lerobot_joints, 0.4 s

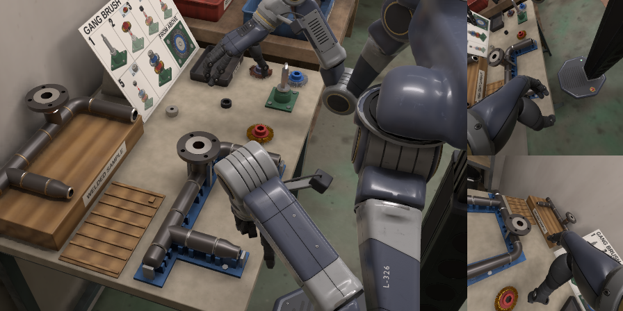R joints 32 28 -24 121 42 -108 -19, 428 -166 212, 5 5 -100, 78 63 7, 96, tips 15 -22 117, 21 114 120, 4 116 120, -13 116 116, -28 113 96. L joints 94 66 -84 132 93 -100 -31, 228 258 183, -25 27 -93, -26 91 33, 46, tips 15 -17 124, 23 -77 125, 6 -78 125, -10 -40 65, -21 -39 59. Torso joints 633. Base. Camera 145 749 880, 21 -69 -69, -95 -32 2
{"right_j1.pos": 31.9, "right_j2.pos": 28.1, "right_j3.pos": -24.4, "right_j4.pos": 120.6, "right_j5.pos": 41.7, "right_j6.pos": -107.5, "right_j7.pos": -18.9, "right_grip.pos": 100, "right_thumb_x.pos": 14.9, "right_thumb_y.pos": -22.3, "right_thumb_z.pos": 117.4, "right_index_x.pos": 21.0, "right_index_y.pos": 114.4, "right_index_z.pos": 120.4, "right_middle_x.pos": 4.0, "right_middle_y.pos": 115.8, "right_middle_z.pos": 119.7, "right_ring_x.pos": -12.6, "right_ring_y.pos": 116.2, "right_ring_z.pos": 115.6, "right_little_x.pos": -27.8, "right_little_y.pos": 112.6, "right_little_z.pos": 96.3, "left_j1.pos": 94.3, "left_j2.pos": 66.0, "left_j3.pos": -84.2, "left_j4.pos": 131.9, "left_j5.pos": 92.7, "left_j6.pos": -100.4, "left_j7.pos": -31.3, "left_grip.pos": 48, "left_thumb_x.pos": 14.7, "left_thumb_y.pos": -16.7, "left_thumb_z.pos": 124.3, "left_index_x.pos": 23.4, "left_index_y.pos": -77.2, "left_index_z.pos": 125.3, "left_middle_x.pos": 6.4, "left_middle_y.pos": -77.7, "left_middle_z.pos": 125.3, "left_ring_x.pos": -9.5, "left_ring_y.pos": -40.4, "left_ring_z.pos": 65.5, "left_little_x.pos": -21.4, "left_little_y.pos": -39.4, "left_little_z.pos": 59.3, "t1.pos": 633.4, "forward.pos": 0.0, "left.pos": 0.0, "turn_left.pos": 0.0}

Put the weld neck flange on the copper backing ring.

{"right_j1.pos": 34.8, "right_j2.pos": 30.6, "right_j3.pos": -21.9, "right_j4.pos": 120.2, "right_j5.pos": 45.3, "right_j6.pos": -111.5, "right_j7.pos": -20.7, "right_grip.pos": 100, "right_thumb_x.pos": 14.8, "right_thumb_y.pos": -22.5, "right_thumb_z.pos": 117.3, "right_index_x.pos": 21.6, "right_index_y.pos": 117.8, "right_index_z.pos": 117.6, "right_middle_x.pos": 4.0, "right_middle_y.pos": 115.4, "right_middle_z.pos": 120.4, "right_ring_x.pos": -12.5, "right_ring_y.pos": 116.3, "right_ring_z.pos": 115.5, "right_little_x.pos": -27.9, "right_little_y.pos": 113.5, "right_little_z.pos": 95.9, "left_j1.pos": 95.0, "left_j2.pos": 67.9, "left_j3.pos": -83.9, "left_j4.pos": 132.1, "left_j5.pos": 94.7, "left_j6.pos": -100.1, "left_j7.pos": -30.4, "left_grip.pos": 47, "left_thumb_x.pos": 14.8, "left_thumb_y.pos": -16.3, "left_thumb_z.pos": 123.5, "left_index_x.pos": 23.4, "left_index_y.pos": -77.4, "left_index_z.pos": 125.3, "left_middle_x.pos": 6.4, "left_middle_y.pos": -77.8, "left_middle_z.pos": 125.2, "left_ring_x.pos": -9.5, "left_ring_y.pos": -40.1, "left_ring_z.pos": 66.0, "left_little_x.pos": -20.9, "left_little_y.pos": -38.7, "left_little_z.pos": 59.5, "t1.pos": 630.8, "forward.pos": -0.1, "left.pos": 0.0, "turn_left.pos": 0.0}
